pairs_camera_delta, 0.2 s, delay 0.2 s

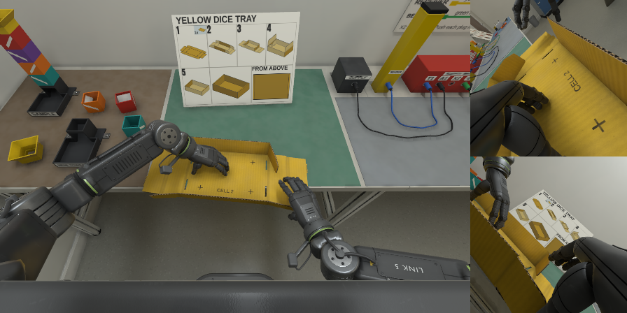R 140 116 603, -16 -1 99, -24 -97 -5, 81, tips 13 -10 103, 17 88 105, 3 90 105, -10 90 102, -24 88 86. L -79 49 694, 1 53 85, -100 0 2, 81, tips 13 11 103, 18 -89 104, 3 -90 105, -11 -90 102, -24 -88 86. Base. Head 0 57. Camera 1425, 0 -54 -84

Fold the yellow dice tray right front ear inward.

R: position x=-12 y=-1 z=+1 rotation rx=-0.1 ry=-0.1 rz=-0.1 thumb thumb_x=+0 thumb_y=+0 thumb_z=+0 index index_x=+0 index_y=+2 index_z=+0 middle middle_x=+0 middle_y=+0 middle_z=+0 ring ring_x=+0 ring_y=+0 ring_z=+0 little little_x=+1 little_y=+0 little_z=+0 | L: position x=-1 y=+3 z=+4 rotation rx=-0.3 ry=-0.8 rz=+0.5 grip=-1 thumb thumb_x=+0 thumb_y=+0 thumb_z=+0 index index_x=+0 index_y=-1 index_z=+0 middle middle_x=-1 middle_y=+3 middle_z=+2 ring ring_x=+0 ring_y=+0 ring_z=+0 | base forward=+0 left=+0 turn_left=+0.0 | head pan=+0.1 tilt=+0.0
